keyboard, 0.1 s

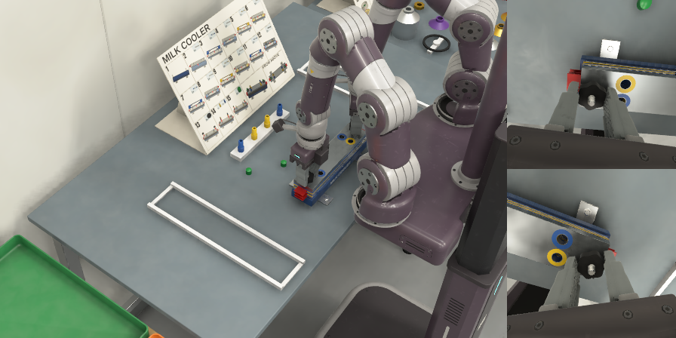R 275 1358 1425, 0 100 0, 10 0 100, 34. L 137 1359 1241, 0 100 0, 66 0 75, 34. Base. Camera 1445, 0 73 68, 100 0 0

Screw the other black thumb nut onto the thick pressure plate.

R> z15 L> z15
